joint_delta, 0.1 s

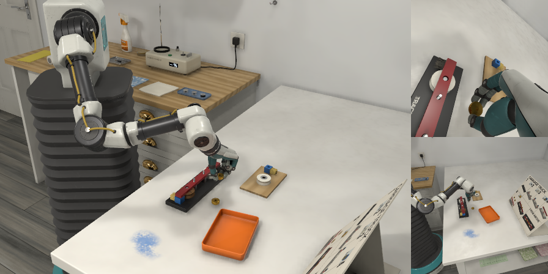R joints 11 41 95 64 -75 -37, 464 -383 68, -1 0 -100, 76 65 0, 17, tips 15 29 125, 24 62 125, 7 61 125, -11 43 56, -22 42 50. Torso joints 441. Base. Camera 364 -1542 825, 4 88 -47, 100 -4 1

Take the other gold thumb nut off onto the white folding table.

R489481497433543576485t502521494i498489496m499489495r500500500l501500500 B500500500
